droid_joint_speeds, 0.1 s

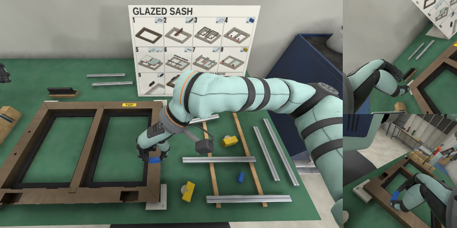R joints 81 39 -57 128 113 -78 35, 288 38 80, -25 -3 -97, -6 100 -1, 13, tips 13 21 104, 14 56 106, 6 38 53. L joints 84 122 -61 124 117 -67 49, 437 401 199, 0 -1 -100, -100 1 0, 20, tips 13 -23 105, 18 -56 105, 4 -55 106. Torso joints 177. Base. Camera 183 0 431, 56 -2 -83, -3 -100 1

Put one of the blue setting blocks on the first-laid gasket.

[0.05, -0.58, -0.25, -0.33, -0.13, 0.10, 0.20, 1.00, 0.000, 0.000, 0.000, 0.000, 0.000, 0.000, 0.000, 0.000, 0.000, 0.00, 0.00, 0.01, 0.00, 0.00, -0.01, 0.01, 0.75, 0.000, 0.000, 0.000, 0.000, 0.000, 0.000, 0.000, 0.000, 0.000, -0.001, 0.000, 0.000, 0.00]
